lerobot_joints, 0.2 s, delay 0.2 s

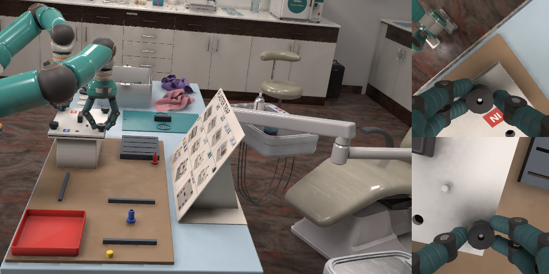R joints 130 34 -77 84 -71 93 -119, 472 50 154, 0 0 -100, 95 30 0, 21, tips 0 -21 146, 12 17 147, -12 17 148. L joints 142 92 -93 136 -60 87 120, 331 221 154, -1 0 -100, 67 74 -1, 21, tips 0 21 146, 12 -16 147, -12 -19 147. Torso joints 405. Base. Camera 571 -1431 720, 14 92 -37, 99 -11 10
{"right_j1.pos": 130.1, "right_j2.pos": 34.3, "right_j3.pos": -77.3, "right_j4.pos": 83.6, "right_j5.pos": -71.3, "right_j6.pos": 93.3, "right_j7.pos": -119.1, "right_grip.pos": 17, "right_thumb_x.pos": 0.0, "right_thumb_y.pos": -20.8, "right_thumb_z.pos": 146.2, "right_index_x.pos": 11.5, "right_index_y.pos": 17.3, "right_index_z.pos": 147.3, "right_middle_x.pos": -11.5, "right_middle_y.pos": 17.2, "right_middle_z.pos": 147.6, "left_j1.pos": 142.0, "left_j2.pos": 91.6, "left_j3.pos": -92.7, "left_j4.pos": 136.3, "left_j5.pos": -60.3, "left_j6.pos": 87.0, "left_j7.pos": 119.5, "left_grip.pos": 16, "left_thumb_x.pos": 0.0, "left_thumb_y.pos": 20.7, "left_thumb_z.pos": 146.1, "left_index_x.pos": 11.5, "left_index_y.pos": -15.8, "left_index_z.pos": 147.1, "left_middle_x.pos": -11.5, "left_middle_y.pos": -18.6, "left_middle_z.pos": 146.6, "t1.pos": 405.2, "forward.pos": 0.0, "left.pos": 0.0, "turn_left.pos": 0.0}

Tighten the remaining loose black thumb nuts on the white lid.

{"right_j1.pos": 134.0, "right_j2.pos": 34.8, "right_j3.pos": -83.4, "right_j4.pos": 83.6, "right_j5.pos": -67.1, "right_j6.pos": 89.1, "right_j7.pos": -71.8, "right_grip.pos": 1, "right_thumb_x.pos": 0.0, "right_thumb_y.pos": 4.6, "right_thumb_z.pos": 134.7, "right_index_x.pos": 11.5, "right_index_y.pos": -0.4, "right_index_z.pos": 139.0, "right_middle_x.pos": -11.5, "right_middle_y.pos": -2.4, "right_middle_z.pos": 138.9, "left_j1.pos": 139.2, "left_j2.pos": 91.5, "left_j3.pos": -89.4, "left_j4.pos": 136.6, "left_j5.pos": -60.9, "left_j6.pos": 87.5, "left_j7.pos": 71.6, "left_grip.pos": 2, "left_thumb_x.pos": 0.0, "left_thumb_y.pos": -0.9, "left_thumb_z.pos": 136.9, "left_index_x.pos": 11.5, "left_index_y.pos": -1.3, "left_index_z.pos": 140.6, "left_middle_x.pos": -11.5, "left_middle_y.pos": -3.2, "left_middle_z.pos": 141.2, "t1.pos": 405.8, "forward.pos": 0.0, "left.pos": 0.0, "turn_left.pos": 0.0}
